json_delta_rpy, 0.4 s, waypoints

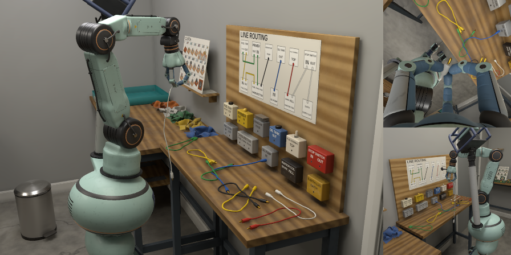R 238 112 378, 15 7 -99, 39 -92 -1, 10, tips 0 -15 132, 8 7 130, -10 8 131. Base. Camera -287 -1497 714, 33 90 -29, 94 -35 -2

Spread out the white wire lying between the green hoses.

{"arm": {"position": {"x": 2.2, "y": -6.3, "z": 3.3}, "rotation": {"roll": -0.4, "pitch": -0.4, "yaw": -2.9}, "grip": 0.00, "thumb": {"thumb_x": 0.0, "thumb_y": 5.0, "thumb_z": -3.0}, "index": {"index_x": -1.0, "index_y": -4.0, "index_z": -2.0}, "middle": {"middle_x": 2.0, "middle_y": -6.0, "middle_z": -3.0}}, "base": {"forward": 0.0, "left": -0.1, "turn_left": 0.0}}
